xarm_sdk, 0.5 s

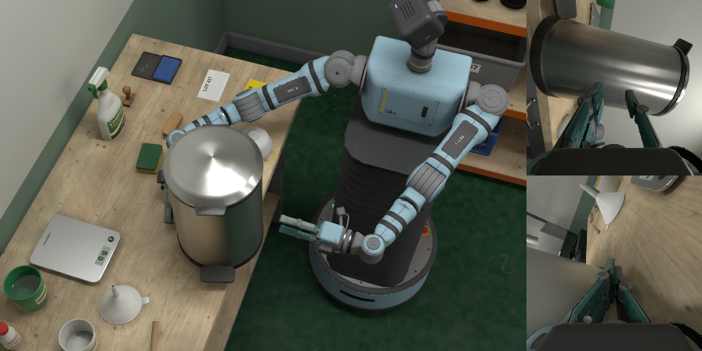R 528 -568 39, 90 23 -38, -19 -57 -80, 0. L 518 -223 186, -3 -100 0, 22 -1 97, 36. Camera 1411 7 1823, -52 -17 -84, -31 95 0
right.set_servo_cartesian([528.1, -568.3, 39.4, -115.2, -27.7, -63.0])
right.set_gripper_position(0)
left.set_servo_cartesian([517.7, -223.4, 186.2, 90.1, 13.0, -1.5])
left.set_gripper_position(256)

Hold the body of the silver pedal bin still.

right.set_servo_cartesian([530.1, -560.4, 38.8, -115.3, -27.2, -62.3])
right.set_gripper_position(1)
left.set_servo_cartesian([518.5, -222.3, 185.7, 90.0, 13.0, -1.6])
